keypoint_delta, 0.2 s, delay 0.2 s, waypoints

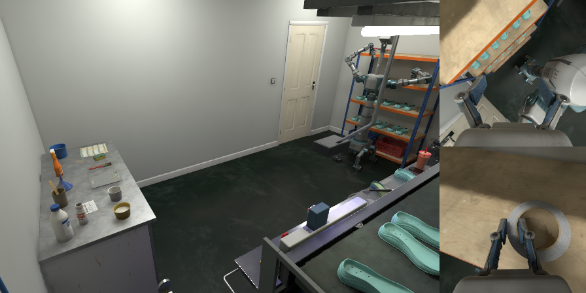R 2737 674 3645, 48 64 60, 78 2 -63, 22. L 2237 443 3835, 43 90 -7, -22 3 -97, 96. Base. Camera 1972, 0 43 90, 100 0 0

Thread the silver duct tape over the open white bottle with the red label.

R500498502516500487484500513 L500500500500500501500500501 B500500500
